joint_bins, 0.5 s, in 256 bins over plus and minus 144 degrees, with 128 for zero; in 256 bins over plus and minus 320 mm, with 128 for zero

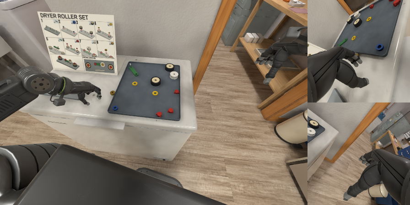R joints 134 56 -113 117 86 -73 60, 498 -212 1092, 0 0 -100, 100 0 0, 81, tips 13 -10 103, 18 89 104, 3 89 105, -11 90 102, -24 88 86. L joints 111 115 -112 133 86 -57 -9, 342 381 906, 0 2 -100, -90 44 0, 40, tips 13 -13 105, 20 -65 105, 5 -66 105, -8 -34 56, -18 -33 50. Torso joints 657. Base. Camera 122 23 1318, 56 18 -81, 30 -95 0

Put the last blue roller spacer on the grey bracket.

128 128 128 128 128 128 128 255 128 128 128 128 128 128 128 128 128 128 128 128 128 128 128 128 119 123 131 123 133 133 127 128 128 128 128 128 128 128 128 128 128 128 128 128 128 128 128 128 128 128
